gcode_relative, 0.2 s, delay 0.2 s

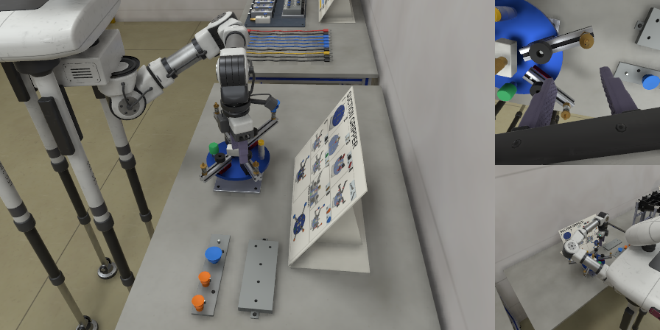R 591 -244 195, 0 1 -100, 35 -94 -1, 54. Base. Camera 661 -1060 820, -5 77 -63, 100 2 -5

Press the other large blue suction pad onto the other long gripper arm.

G91 G1 X-13.3 Y-40.7 Z-7.3 A0.2 B-0.4 C0.7 S53.9
